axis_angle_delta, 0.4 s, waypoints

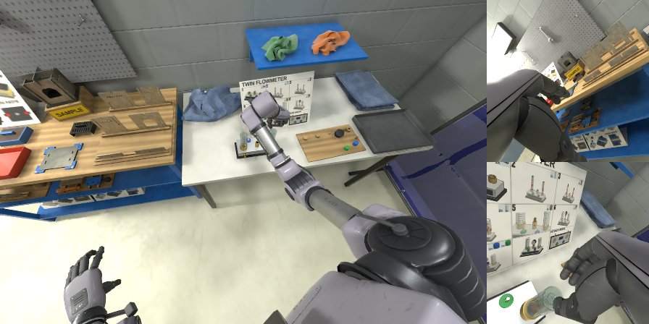R 524 -483 1013, -1 0 -100, 3 -100 0, 25, tips 15 26 124, 22 66 125, 5 66 125, -11 40 65, -27 37 59. L 433 322 1016, 48 6 -88, -88 8 -47, 96, tips 15 12 123, 26 -105 124, 5 -106 125, -16 -106 122, -40 -102 103. Base. Head -39 62. Camera 210 -40 1614, 36 -29 -88, -63 -78 0

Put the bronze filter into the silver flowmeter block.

right position: -6.5 -12.8 -1.6; rotation: -0.70 0.34 -0.63 0.1; gripper: 2.7; thumb: 0.0 0.0 0.0; index: 0.0 0.2 0.1; middle: 0.0 0.2 0.1; ring: 0.0 -0.1 0.1; little: 0.0 0.1 0.0
left position: 0.0 0.0 0.0; rotation: 0.77 -0.03 0.64 0.1
